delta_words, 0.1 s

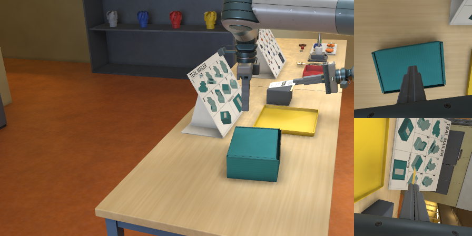R 494 565 1722, -92 20 34, -19 -98 6, 0. L 213 525 1342, 0 100 -1, 25 1 97, 0. Base. Camera 1511, -2 38 92, 100 5 0

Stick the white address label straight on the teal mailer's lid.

R left 25 up 3 near 53 ccw 1 L right 0 B500500500
